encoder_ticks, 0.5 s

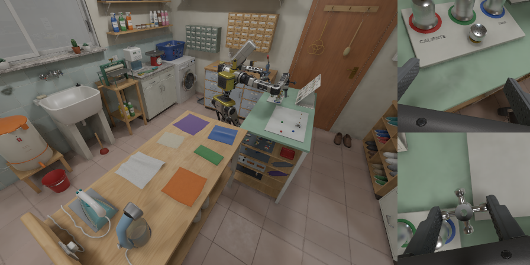R joints 78 87 -67 110 -104 97 79, 384 -483 995, 15 -26 -95, -86 -51 0, 58. L joints 85 5 -93 56 -48 54 116, 519 -142 952, -11 -77 -63, -99 14 0, 110. Torso joints 388. Base. Camera -1332 -1322 1797, 44 64 -63, 83 -56 1
2930,3043,1285,3296,860,3155,2947,58,3010,2105,995,2683,1500,2664,3364,110,388,0,0,2048

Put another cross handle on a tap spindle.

3013,2805,1235,3196,829,3247,3106,52,3009,2105,990,2682,1505,2661,3359,110,390,0,0,2048
